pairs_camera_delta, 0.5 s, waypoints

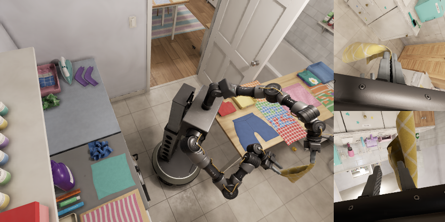R 725 381 1218, 77 64 -1, 56 -66 51, 32. L 830 284 1076, 8 98 17, -49 19 -85, 2. Base. Camera 2238, 9 -56 -83

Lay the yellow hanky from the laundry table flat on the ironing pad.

R: position x=+29 y=+25 z=+0 rotation rx=+0.0 ry=+0.0 rz=-0.1 | L: position x=+0 y=+0 z=+0 grip=+1 | base forward=+0 left=+0 turn_left=+0.0
